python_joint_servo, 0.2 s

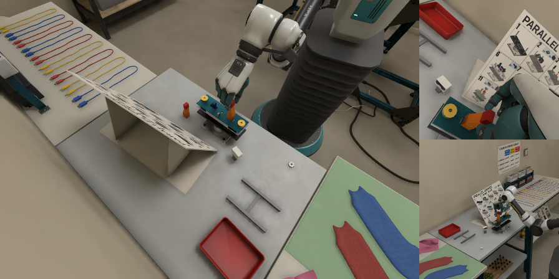R joints 59 7 85 -2 -101 10, 648 -304 168, 0 0 -100, 97 -26 0, 12, tips 15 27 124, 15 65 126, 6 43 74, -10 40 66, -21 39 60. Torso joints 249. Base. Camera 1039 -203 630, -45 -20 -87, -44 90 2
arm.servo_j([1.032, 0.122, 1.481, -0.038, -1.757, 0.171])
arm.gripper.move(0.012)
arm.move_thumb(0.015, 0.027, 0.124)
arm.move_index(0.015, 0.065, 0.126)
arm.move_middle(0.006, 0.043, 0.074)
arm.move_ring(-0.010, 0.040, 0.066)
arm.move_little(-0.021, 0.039, 0.060)
torso.move(0.249)
base.move(0.000, 0.000, 0.000)

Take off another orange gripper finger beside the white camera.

arm.servo_j([1.036, 0.127, 1.477, -0.029, -1.757, 0.167])
arm.gripper.move(0.007)
arm.move_thumb(0.015, 0.031, 0.124)
arm.move_index(0.016, 0.059, 0.126)
arm.move_middle(0.007, 0.044, 0.074)
arm.move_little(-0.021, 0.039, 0.059)
